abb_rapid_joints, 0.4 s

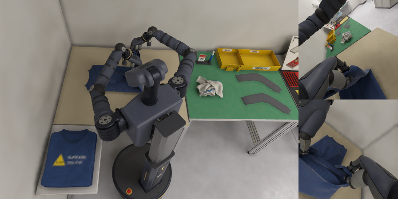R joints 77 60 -72 83 103 -62 -34, 599 -311 201, 2 3 -100, 63 78 4, 0, tips 16 41 123, 22 57 125, 4 55 125, -12 51 122, -28 52 110. L joints 67 -13 -56 66 80 -90 -49, 445 -207 201, 0 0 -100, 48 88 0, 2, tips 15 -42 123, 21 -59 125, 3 -59 125, -12 -55 122, -28 -55 109. Torso joints 720. Base. Camera -376 408 1338, 41 -39 -82, -60 -80 9
T_ROB_R: MoveAbsJ [76.7,60.2,-72.0,83.4,103.2,-61.8,-33.5], vmax, fine, tool0;
T_ROB_R: g_MoveTo 0.1;
T_ROB_R: Set_thumb [16.1,40.7,123.3];
T_ROB_R: Set_index [22.0,56.5,125.3];
T_ROB_R: Set_middle [3.9,55.0,124.5];
T_ROB_R: Set_ring [-12.4,50.6,121.8];
T_ROB_R: Set_little [-27.8,52.2,109.6];
T_ROB_L: MoveAbsJ [67.2,-13.4,-55.6,65.9,79.9,-89.5,-49.1], vmax, fine, tool0;
T_ROB_L: g_MoveTo 2.2;
T_ROB_L: Set_thumb [15.5,-42.0,122.6];
T_ROB_L: Set_index [20.9,-59.0,125.4];
T_ROB_L: Set_middle [3.5,-59.4,125.2];
T_ROB_L: Set_ring [-12.5,-55.2,121.9];
T_ROB_L: Set_little [-27.8,-55.4,109.1];
Set_torso [719.8];
Set_base [0.0,0.0,0.0];

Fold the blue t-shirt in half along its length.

T_ROB_R: MoveAbsJ [79.0,53.1,-73.0,79.0,100.5,-62.0,-30.3], vmax, fine, tool0;
T_ROB_R: g_MoveTo 0.0;
T_ROB_R: Set_thumb [17.0,58.6,115.4];
T_ROB_R: Set_index [20.5,44.9,121.1];
T_ROB_R: Set_middle [4.2,50.4,122.5];
T_ROB_R: Set_little [-27.7,52.1,109.6];
T_ROB_L: MoveAbsJ [73.1,-5.8,-62.0,65.8,91.2,-86.1,-52.4], vmax, fine, tool0;
T_ROB_L: g_MoveTo 0.0;
T_ROB_L: Set_thumb [17.5,-57.1,116.4];
T_ROB_L: Set_index [20.7,-46.1,121.3];
T_ROB_L: Set_middle [3.8,-53.8,123.0];
T_ROB_L: Set_ring [-12.6,-52.8,121.3];
T_ROB_L: Set_little [-27.9,-54.4,109.1];
